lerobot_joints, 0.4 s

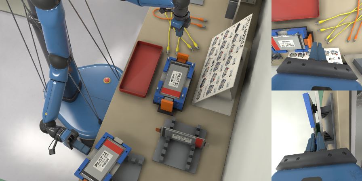R joints 90 0 55 -81 77 -36, 293 -550 69, 96 -27 0, 0 0 -100, 9. L joints -14 19 96 0 -113 -1, 535 100 198, 5 -1 -100, 27 96 0, 4. Torso joints 802. Base. Camera 704 -1035 1677, -16 46 -87, 95 31 -2
{"right_j1.pos": 90.3, "right_j2.pos": -0.4, "right_j3.pos": 55.3, "right_j4.pos": -81.0, "right_j5.pos": 77.2, "right_j6.pos": -36.2, "right_grip.pos": 10, "left_j1.pos": -14.3, "left_j2.pos": 19.5, "left_j3.pos": 96.3, "left_j4.pos": -0.1, "left_j5.pos": -112.8, "left_j6.pos": -1.4, "left_grip.pos": 4, "t1.pos": 802.0, "forward.pos": 0.0, "left.pos": 0.0, "turn_left.pos": 0.0}

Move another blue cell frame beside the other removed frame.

{"right_j1.pos": 87.4, "right_j2.pos": -1.6, "right_j3.pos": 51.0, "right_j4.pos": -68.8, "right_j5.pos": 85.3, "right_j6.pos": -47.4, "right_grip.pos": 10, "left_j1.pos": -14.3, "left_j2.pos": 19.5, "left_j3.pos": 96.2, "left_j4.pos": -0.1, "left_j5.pos": -112.7, "left_j6.pos": -1.4, "left_grip.pos": 7, "t1.pos": 802.0, "forward.pos": 0.1, "left.pos": 0.1, "turn_left.pos": 0.0}
